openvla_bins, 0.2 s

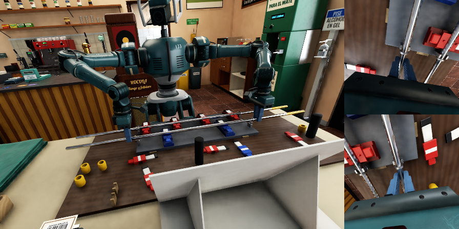R -186 102 684, 7 90 42, 17 41 -90, 13. L 411 17 761, 8 90 42, -17 -40 90, 13. Base. Camera 438, -7 -90 -43

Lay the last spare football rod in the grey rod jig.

129 133 131 128 128 128 1 129 133 130 128 128 128 1 128 128 128
